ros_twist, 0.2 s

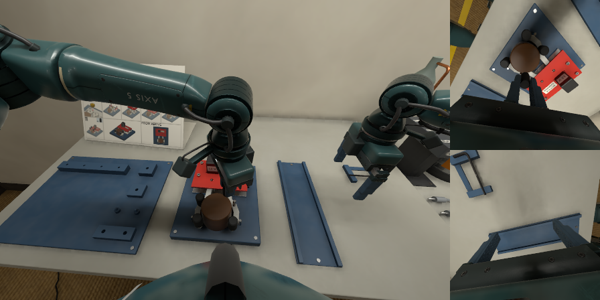R 400 -311 936, 0 0 -100, -100 9 0, 110. L 352 -5 954, 8 1 -100, 92 38 8, 18. Base. Head 0 42. Camera 113 -1 1279, 74 0 -67, 0 -100 0

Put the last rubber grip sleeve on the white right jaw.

right_twist: {linear: {x: 0.000, y: 0.000, z: 0.000}, angular: {x: 0.00, y: 0.00, z: 0.00}}
right_gripper: {position: 0.110}
left_twist: {linear: {x: -0.003, y: -0.067, z: -0.057}, angular: {x: 0.00, y: -0.01, z: 0.13}}
left_gripper: {position: 0.000}
cmd_vel: {linear: {x: 0.000, y: 0.000}, angular: {z: 0.00}}
head: {pan: 0.00, tilt: 0.00}
